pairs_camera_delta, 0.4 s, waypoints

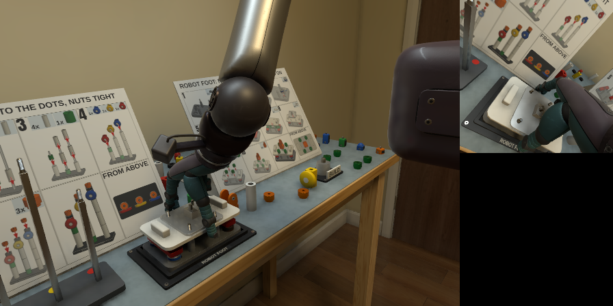R -69 112 541, 3 94 34, -68 -23 70, 96, tips 15 -12 123, 24 104 125, 6 106 125, -10 40 66, -22 39 59. Base. Camera 329, -6 -95 -31

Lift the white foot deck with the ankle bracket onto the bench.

position x=+0 y=+5 z=+1 rotation rx=+0.0 ry=-0.1 rz=+0.1 thumb thumb_x=+0 thumb_y=+0 thumb_z=+0 index index_x=+0 index_y=+2 index_z=+0 middle middle_x=+0 middle_y=+0 middle_z=+0 ring ring_x=+0 ring_y=+0 ring_z=+0 little little_x=+1 little_y=+0 little_z=+0 | base forward=+0 left=+0 turn_left=+0.0
